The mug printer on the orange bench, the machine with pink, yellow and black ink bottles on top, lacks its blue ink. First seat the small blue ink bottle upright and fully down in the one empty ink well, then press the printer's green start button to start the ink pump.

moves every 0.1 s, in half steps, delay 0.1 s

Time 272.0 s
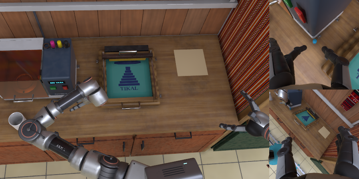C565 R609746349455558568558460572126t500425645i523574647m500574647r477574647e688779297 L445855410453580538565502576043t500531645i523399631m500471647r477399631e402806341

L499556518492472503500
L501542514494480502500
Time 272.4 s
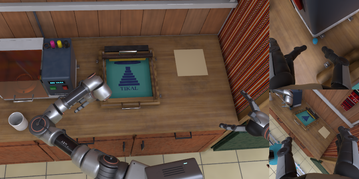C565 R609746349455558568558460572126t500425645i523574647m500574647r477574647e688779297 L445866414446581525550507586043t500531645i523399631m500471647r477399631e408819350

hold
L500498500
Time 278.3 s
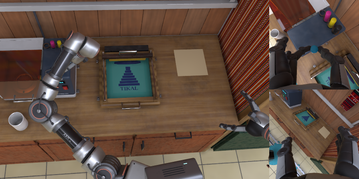C565 R609746349455558568558460572126t500425645i523574647m500574647r477574647e688779297 L429803439447581525551507586016t500518644i523422645m500485646r477422645e417782359

L420494566
L420502566
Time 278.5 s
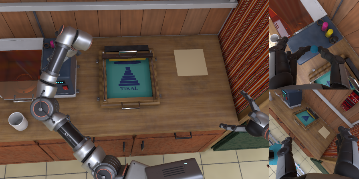C565 R609746349455558568558460571126t500425645i523574647m500574647r477574647e688779297 L421801446447581524551507586016t500518644i523422645m500485646r477422645e418781361

L421504565
L429506559
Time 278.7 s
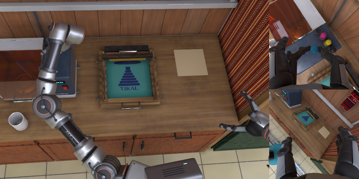C565 R609746349455558568558460571126t500425645i523574647m500574647r477574647e688779297 L412801453447581524551508586016t500518644i523422645m500485646r477422645e421780363

L440512550502502503500
L454518539
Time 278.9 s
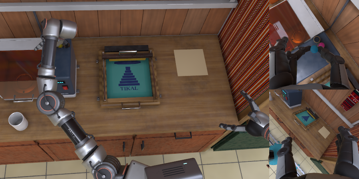C565 R609746349455558568558460571126t500425645i523574647m500574647r477574647e688779297 L404801460447581524551508586016t500518644i523422645m500485646r477422645e425779367

L471528525
L486532514503502500500
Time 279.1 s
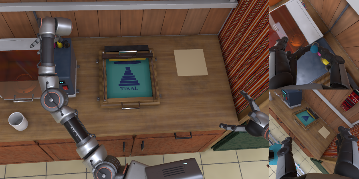C565 R609746349455558568558460571126t500425645i523574647m500574647r477574647e688779297 L399803464447581525552508585016t500518644i523422645m500485646r477422645e428779369

L492532506
L497526502
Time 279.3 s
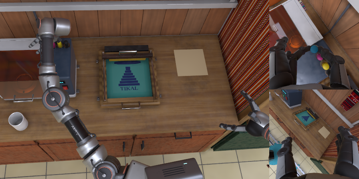C565 R609746349455558568558460572126t500425645i523574647m500574647r477574647e688779297 L397806466447581525552507585016t500518644i523422645m500485646r477422645e428780370

L501520502
L501512502
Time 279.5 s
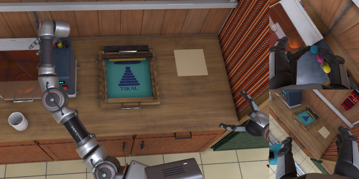C565 R609746349455558568558460572126t500425645i523574647m500574647r477574647e688779297 L396809466447581526552507585016t500518644i523422645m500485646r477422645e427782370

hold
hold
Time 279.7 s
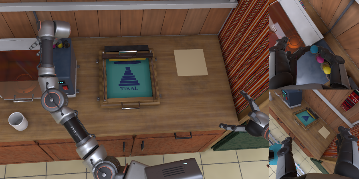C565 R609746349455558568558460572126t500425645i523574647m500574647r477574647e688779297 L397811466447581526552507585016t500518644i523422645m500485646r477422645e427782370

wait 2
Lt500486494m500520492
L500500497
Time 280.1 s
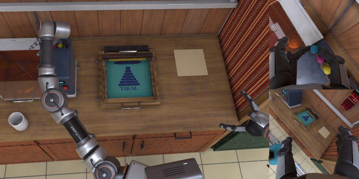C565 R609746349455558568558460572126t500425645i523574647m500574647r477574647e688779297 L397811466447581526552507585016t500518644i523422645m500485646r477422645e427782370

hold
hold
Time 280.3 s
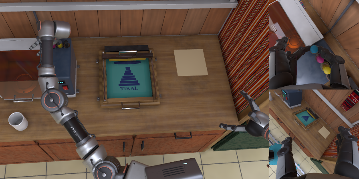C565 R609746349455558568558460572126t500425645i523574647m500574647r477574647e688779297 L397811466447581526552507585016t500518644i523422645m500485646r477422645e427782369

hold
L498502501
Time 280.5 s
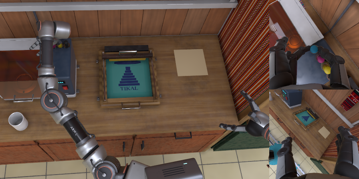C565 R609746349455558568558460572126t500425645i523574647m500574647r477574647e688779297 L397811466447581526552507585016t500518644i523422645m500484646r477422645e426782369

L497504502
L497508502
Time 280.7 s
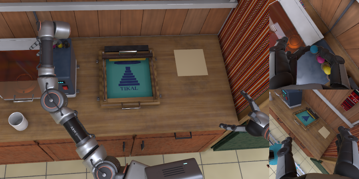C565 R609746349455558568558460572126t500425645i523574647m500574647r477574647e688779297 L396811466447581526552507585016t500518644i523422645m500484646r477422645e426782369

L498508501
L500508500
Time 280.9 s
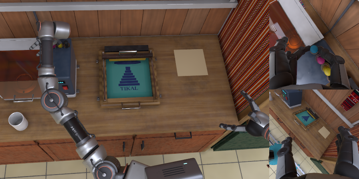C565 R609746349455558568558460572126t500425645i523574647m500574647r477574647e688779297 L396812466447581526552507585016t500518644i523422645m500484646r477422645e427783370

L500506500
L500508500
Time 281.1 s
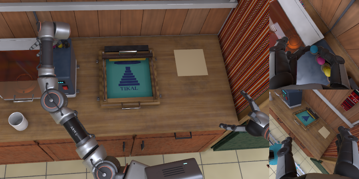C565 R609746349455558568558460572126t500425645i523574647m500574647r477574647e688779297 L396813466447581526552507585016t500518644i523422645m500484646r477422645e426783369

L500510500
L500510500
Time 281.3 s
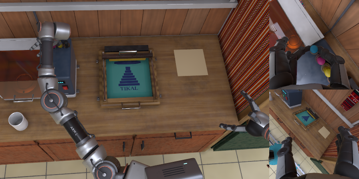C565 R609746349455558568558460572126t500425645i523574647m500574647r477574647e688779297 L396814466447581526552507585016t500518644i523422645m500484646r477422645e426783369

L500510500
hold
